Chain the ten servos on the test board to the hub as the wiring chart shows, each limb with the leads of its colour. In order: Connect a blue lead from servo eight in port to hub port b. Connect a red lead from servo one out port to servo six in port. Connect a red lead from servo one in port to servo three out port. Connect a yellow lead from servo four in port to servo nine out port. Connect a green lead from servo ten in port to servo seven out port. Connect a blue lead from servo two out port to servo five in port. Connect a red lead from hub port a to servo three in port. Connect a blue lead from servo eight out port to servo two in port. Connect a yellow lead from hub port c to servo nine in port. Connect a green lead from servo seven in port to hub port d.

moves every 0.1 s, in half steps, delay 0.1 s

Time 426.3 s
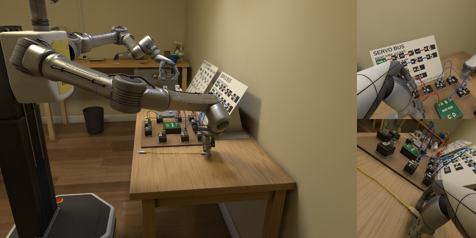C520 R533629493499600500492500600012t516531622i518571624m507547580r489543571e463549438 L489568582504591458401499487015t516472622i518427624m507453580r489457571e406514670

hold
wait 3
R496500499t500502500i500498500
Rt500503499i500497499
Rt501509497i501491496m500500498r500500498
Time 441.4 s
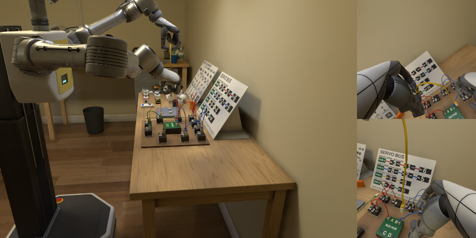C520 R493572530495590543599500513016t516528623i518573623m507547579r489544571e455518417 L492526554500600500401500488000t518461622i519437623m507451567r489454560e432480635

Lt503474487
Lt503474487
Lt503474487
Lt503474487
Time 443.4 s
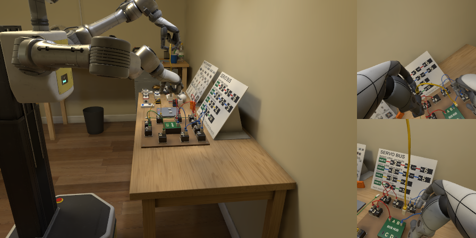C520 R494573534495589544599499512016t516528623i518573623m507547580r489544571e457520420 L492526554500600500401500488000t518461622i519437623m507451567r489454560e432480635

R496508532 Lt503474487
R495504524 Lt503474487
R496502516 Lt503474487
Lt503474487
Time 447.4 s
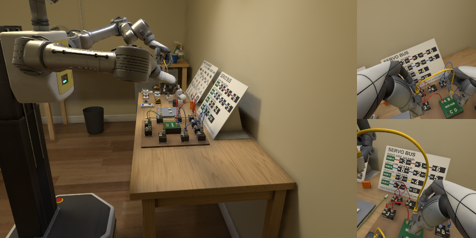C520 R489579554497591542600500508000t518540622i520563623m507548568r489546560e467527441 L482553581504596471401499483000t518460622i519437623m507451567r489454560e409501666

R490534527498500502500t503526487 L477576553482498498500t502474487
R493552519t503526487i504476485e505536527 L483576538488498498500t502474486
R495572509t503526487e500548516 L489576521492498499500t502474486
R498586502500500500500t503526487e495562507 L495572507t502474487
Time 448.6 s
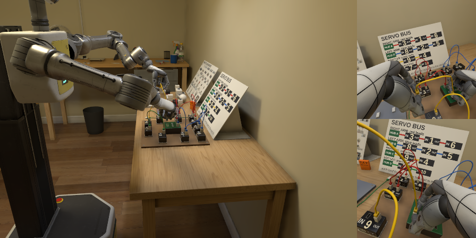C520 R488613560495591541600501508000t518540622i519563623m507548568r489546560e465550450 L477583591506591460402499481000t518460622i519437623m507451567r489454560e395522676

Rt504526486 Lt502474486
Rt504526486 Lt502474486
Rt504526487 Lt502474487
Rt504526487 Lt502474487
Rt504526487 Lt502474486
R499498496t504526487 L499498496t502474486
Rt504526487 Lt501474486
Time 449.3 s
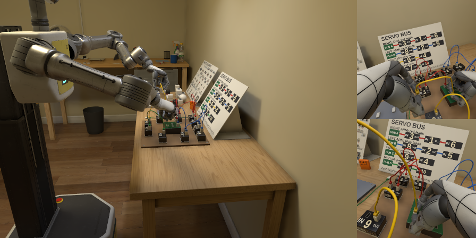C520 R488614560495591541600501508000t518540622i519563623m507548568r489546560e465551450 L477583591507591460402499481000t518460622i519437623m507451567r489454560e395522676

Rt504526486 L499498496t501474487i505524486
R498498498t504526486 Lt501474487
Rt504526487 Lt501474486
Rt504526487 Lt502474486
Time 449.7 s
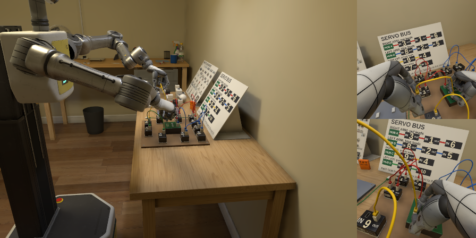C520 R488614560496591541600501508000t518540622i519563623m507548568r489546560e465551449 L477583591507591460402499481000t518460622i519437623m507451567r489454560e395522676

R499506496500502500500t504526487 Lt502473486
R497514496500506500500t504526486 Lt502474486
R497516496500508500500t504526486 Lt502474486
R498510498t504526486 Lt502474486
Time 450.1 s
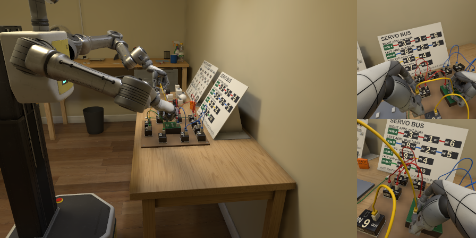C520 R488615559496591541600502506000t518540622i519563623m507548568r489546560e465553449 L477583591507591460402499481000t518460622i519437623m507451567r489454560e395522676

R501508496t504526487 Lt502474486
R499510496t504526487 Lt501474486
R498512498t504526487 Lt501474486
R498514498t504526487 Lt501474486
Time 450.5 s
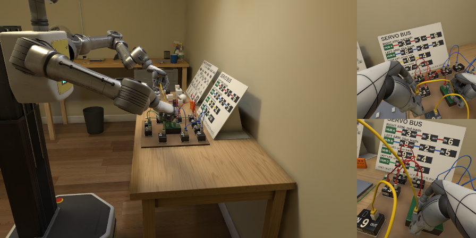C520 R487617559497591541600501504000t518540622i519563623m507548568r489546560e464554450 L477583591507591460402499481000t518460622i519437623m507451567r489454560e395522676

R498514498500500502500t504526487 Lt501473486
R498514498t504526487 Lt501473486
Rt503526487 Lt501474486
R498514498t503526487 Lt501474486i505524485
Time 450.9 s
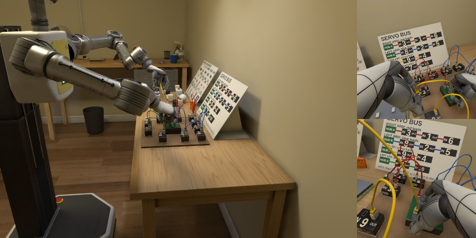C520 R488618559497591541600502504000t518540622i519563623m507548568r489546560e464555450 L477583591507591460402499481000t518460622i519437623m507451567r489454560e395522676

R498510498t503526487 Lt501474486
R498512498t503526487 Lt501473486
Rt503526487 Lt501473486
R498514498t503526487 Lt501474486
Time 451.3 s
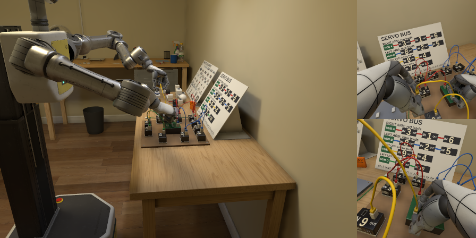C520 R488618559497591541600502504000t518540621i519563623m507548568r489546560e464555450 L477583591507591460402499481000t518460622i519437623m507451567r489454560e395522676

Rt503526488 Lt501474486
Rt503526488 Lt501473486
Rt503526488 Lt501473486
Rt503526488 Lt501473486
Rt503527488 Lt501474486
R498508498t503527488 Lt501474486
R498498498t503524489i504478487 Lt501473486
R498496498t501511496i501489495 Lt501473486
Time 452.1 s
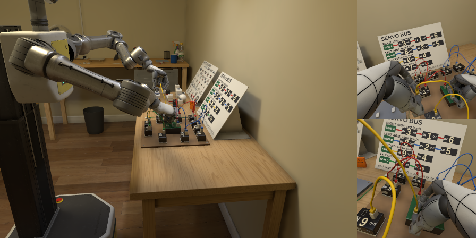C520 R488618559497591541600502504000t518540622i520563623m507548568r489546560e464556450 L477583591507591460402499481000t518460622i519437623m507451567r489454560e395522676

Rt500500499i500499500 Lt501473486
Ri501500500 Lt501474486
R497496496 Lt501474486
R497488492t500501500 Lt501473486
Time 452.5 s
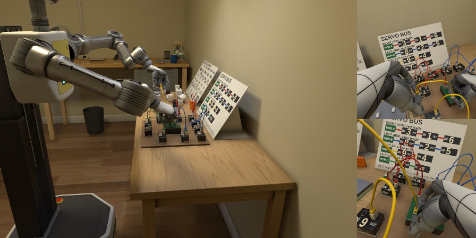C520 R488618559496591541600502504002t518538622i519564623m507548568r489546560e464555450 L477583591507591460402499481000t518460622i519437623m507451567r489454560e395522676

R500480486t500499500i500500499 Lt501473486
R501466476t499496500i499503499 Lt501473486
R502454468t499492500i499507499m500499504r500498504e504460470 L497498496t501474486
R503438462i499506501m500500506r500497507e503448462 L497498492t501474486
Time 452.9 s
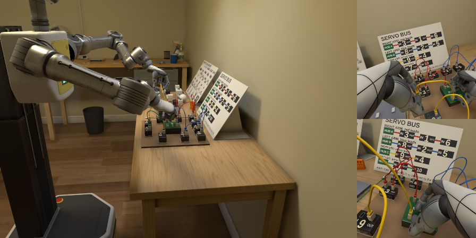C520 R488613556497591541600502504005t517536622i519567623m507548568r489546561e464553447 L477583591507591460402499481000t518460622i519437623m507451567r489454560e395522676

R506424456i499503501m500500506r500498507e501438458 L500498488t501473486
R506414450m500500506r500499506e497432447 L500500486t501473486
R507406444m499499505e493420445 L500502484t501473486
R506408440m499499504r500500502 L498514484t501474486
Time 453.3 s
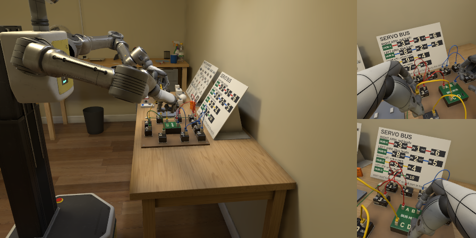C520 R489598547497591541600502504013t516531622i518571623m507547577r489543569e464541438 L478583589507591460402499481000t518460622i519437623m507451567r489454560e397522676

R506414436r500500501 L498534486t501474486
R507432432 L497560490498500502500t501473486
R509444431 L499582494t501473486e511556493
R506460438 L498592498t501473486e507562493
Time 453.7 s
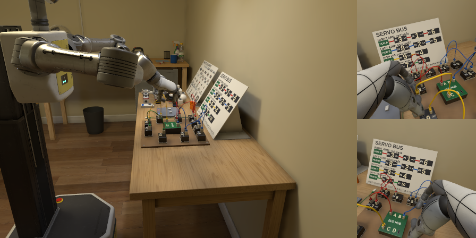C520 R491581532497591541600502504012t516530622i518571623m506546579r489543571e458525421 L478594586506591459402498481000t518460622i519437623m507451567r489454560e400531674

R504470450 L498590500t501474486e505564491
R502482466 L496576499500500498500t501474486
R502490482 L496558499t501473486
L498538500t501473486
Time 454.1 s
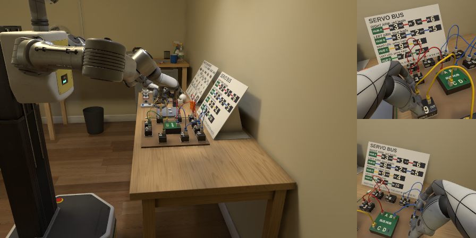C520 R492577525497591541600502504012t516530622i518571623m506546579r489543571e454521415 L478609586506591459402498482000t518460622i519437623m507451567r489454560e400540673

R498498498 L498522498500500500500t501474486
L498512500t501474486
Lt501473486
Lt501473486
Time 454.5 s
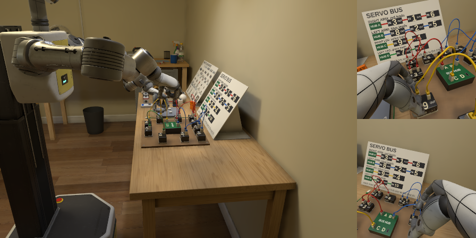C520 R492576524496591541600502504012t516530622i518571623m506546579r489543571e453520414 L477614586506591459402498482000t518460622i519437623m507451567r489454560e399545672

Lt501473486
Lt501474486
Lt501474486
Lt501473486
R498500500 L500498500t501473486
Lt501473486
Lt500474486
R498498500 L498498500t500474486
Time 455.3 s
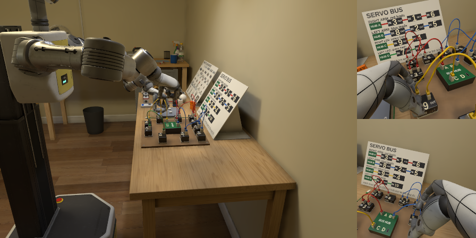C520 R492577524496591541600502504012t516530622i518571623m506546579r489543571e453520415 L478614586506591459402498482000t518460622i519437623m507451567r489454560e399545672

Lt500473486
L496500499t500473486
L494506501500498500500t500473486
L492510503502496500500t500474486
L494510501t500474486
L496508499t500473486
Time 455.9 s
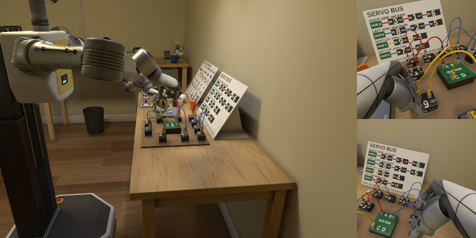C520 R492577524496591541600502504012t516530622i518571623m506546579r489543571e453520415 L477615587506591460402498480000t518460622i519437623m507451567r489454560e399546672

L498510498t500473486
L498512498t500474486
L498512498t500474486
L498514498t500474487
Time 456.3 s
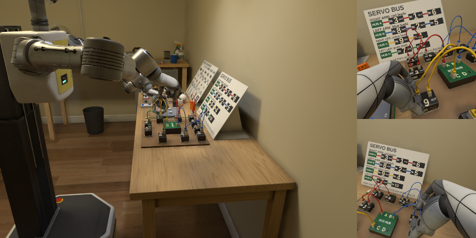C520 R492576524497591541600502504012t516530622i518571623m506546579r489543571e453520415 L477616587507591460402498480000t518460621i519437623m507451567r489454560e399547672

Lt500474488
L496514497t500474488
L496514497t500474487i505524486
Lt500474487
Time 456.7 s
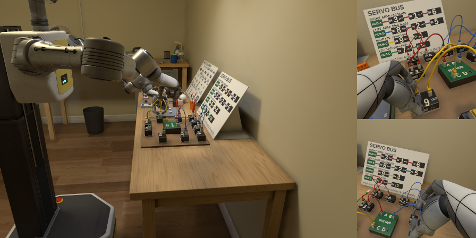C520 R492577524496591541600502504012t516530622i518571623m506546579r489543571e453520415 L477617587507591460402499480000t518461621i519437623m507451567r489454560e398548672

L497514496t500474487
L496512497t500474488
L496512497t500473488
L496514497t500474488
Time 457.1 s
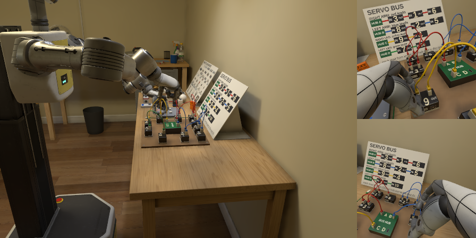C520 R492577524497591541600502504012t516530622i518571623m506546579r489543571e453520415 L477617587507591460402499480000t518461621i519437623m507451567r489454560e398548672

Lt500474487
L496516497t500474487
Lt500474488
Lt503474489i505524485
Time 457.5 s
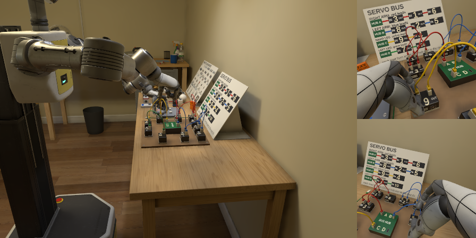C520 R492577524497591541600502504012t516530622i518571623m506546579r489543571e453520415 L477618587507591460402499480000t518461621i519437623m507451567r489454560e398549672

Lt503474489
Lt503474489
R500498498 L496512497t503474488
R504494488500498500500 L496504497t503474488
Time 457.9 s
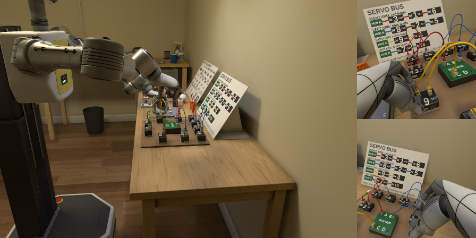C520 R492577524497591541600502504012t516530622i518571623m506546579r489543571e453520415 L477618587507591460402499480000t518461621i519437623m507451567r489454560e398549672

R507486475502496498500t500498500i500501500e481482475 L496498497t502477490i504522487
R514476455502494498500 Lt502482493i503517491
R516468442502492498500i500502500 Lt501489496i502510495
R520464436502490498500t500499501 L496498497t500497499i500503499
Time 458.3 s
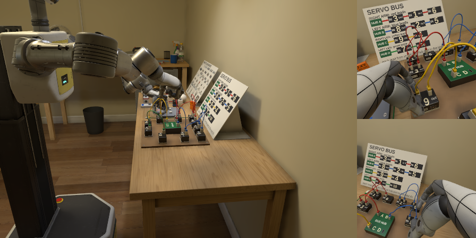C520 R495573517496591542600501508015t516529622i518573624m506547580r489543571e447516407 L477617587507592460402498480000t518461622i519437623m507451567r489454560e398548672

R520468440500492498500 L496494499t500501500i500501500
R514478455500494498500i499500500 L497488508i500501500
R508486473 L496478516
R502492486 L495462524i500501499
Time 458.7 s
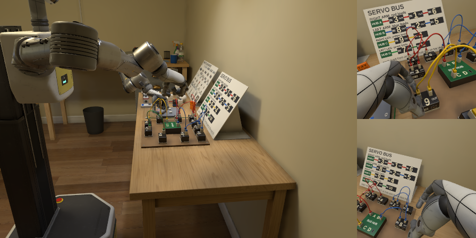C520 R498568508495591542599500513016t516528623i517574624m506547580r489543571e441511402 L477616588506592460402498480003t518462622i519436624m507451567r489454560e398547672

L496448532t500503500i500498499
L499436540t499507500i499493500m500501505r500502504
L502424545i499493500m500501506r500503507e473426519
L506412549m500500506r500502508e472414516
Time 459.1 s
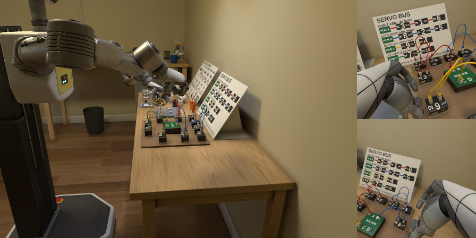C520 R499568507495591542599500513016t516528623i517574624m506547580r489543571e440511400 L476605595507591460402498480008t517466622i519432623m507452570r489455563e394538676

L507410551500502498500t499502501m500500506r500501506e468412512
L510420548502506498500m500501506r500500504
L515440538504512497500t500501500
L523466525509520493500i499500501m500500502
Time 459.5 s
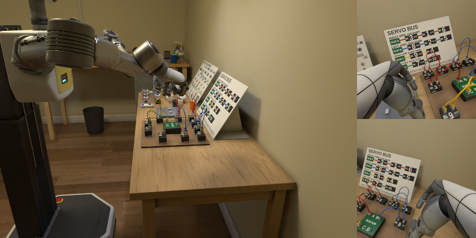C520 R498568507495591542599500513016t516528623i517574624m506547580r489543571e440510400 L478588605506592461402499482012t516469622i518429623m507453578r489457570e387521679

L530488514511526489500
L533504506513532490500m500500501
L534510502516534488500
L532512502516534488500
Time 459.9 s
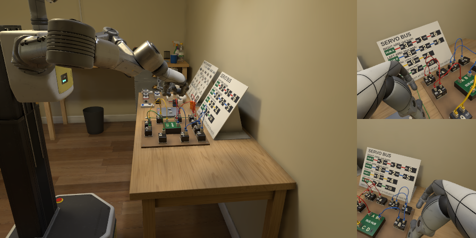C520 R499568507495591542599500513016t516528623i517574624m506547580r489543571e440510400 L485587608505594467400506502013t516470622i518429624m507453580r489457571e388517678

L532514502516534488500
L534512502516534486500
L534514500516534486500
L534512502516534488500
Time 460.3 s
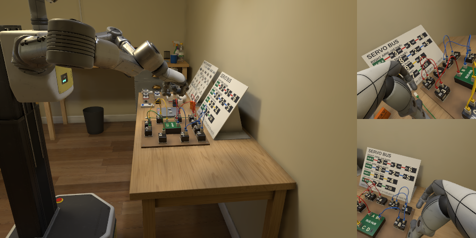C520 R499568507495591542599500513016t516528623i517574624m506547580r489543571e440510400 L492590609507597477405514528013t516470622i518429624m507453580r489457571e394516676

L534512502516534488500
L532512502516534488500e553462469
L530514500516534488500
L528510500513530490500
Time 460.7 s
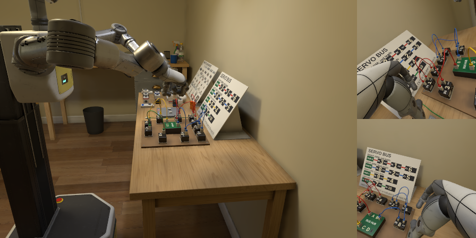C520 R499568507495591542599500513016t516528623i517574624m506547580r489543571e440511400 L500594610511598486418517555013t516470622i518429624m507453580r489457571e406509670

L524510499511528491500
L526510501513528490500e589402409
L533506506518530486500e583422406
L529512506518532488500e568470428
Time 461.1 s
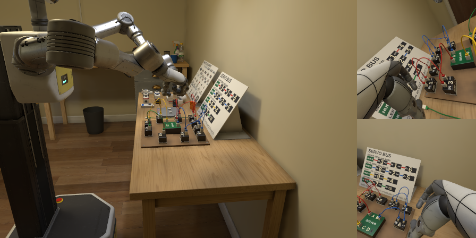C520 R499568507495591542599500513016t516528623i517574624m506547580r489543571e440510400 L506596610516598491431518570013t516470622i518429624m507453580r489457571e417496659

L529514506515534490500e553502450
L530516504515534490500e543522467
L530518504516534488500e538532475
L530516502516534488500e533538480
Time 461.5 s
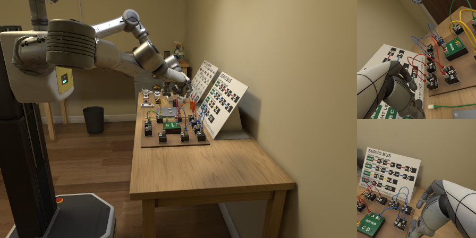C520 R499568507495591542599500513016t516528623i517574624m506547580r489543571e440510400 L513599611522597497451514586013t516470622i518429624m507453580r489457571e427493648

L532516502516536488500e528544484
L532520502516534488500e530550484
L532530504514532488500e531556482
L532538504511530489500e528568484
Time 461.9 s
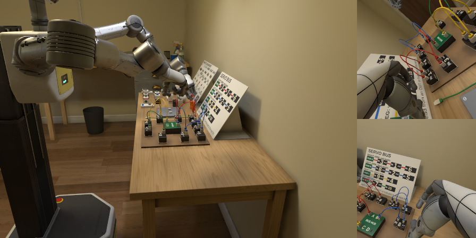C520 R499568507495591542599500513016t516528623i517574624m506547580r489543571e440510400 L521603612530595502474506596013t516470622i518429624m507453580r489457571e433501645

L528548504509526491500e526578485
L522548503507518493500e517574490
L514538502505510495500e508564497
L506524501503504496500e508548497
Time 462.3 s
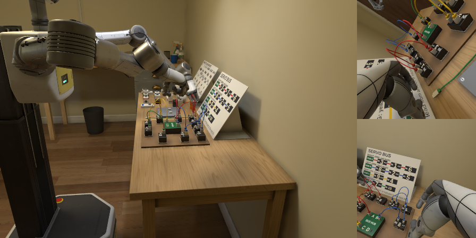C520 R499568507495591542599500513016t516528623i517574624m506547580r489543571e440510400 L526613613536593502491501600013t516470622i518429624m507453580r489457571e438514643

Le504528499
hold
L498498500500500500500
hold
